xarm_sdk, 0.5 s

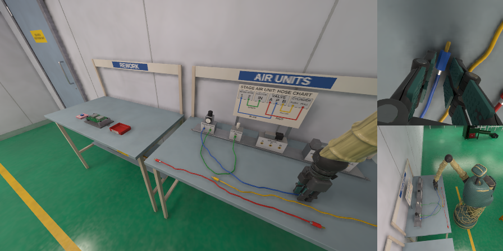R 586 -392 20, 1 -7 -100, -100 -7 -1, 24. Base. Camera 136 24 600, 81 24 -54, 28 -96 0
arm.set_servo_cartesian([585.9, -391.9, 20.0, -179.5, -3.9, -85.9])
arm.set_gripper_position(180)
base.move(0.0, 0.0, 0.0)

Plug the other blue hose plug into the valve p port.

arm.set_servo_cartesian([585.9, -391.2, 19.8, -179.5, -3.8, -85.9])
arm.set_gripper_position(0)
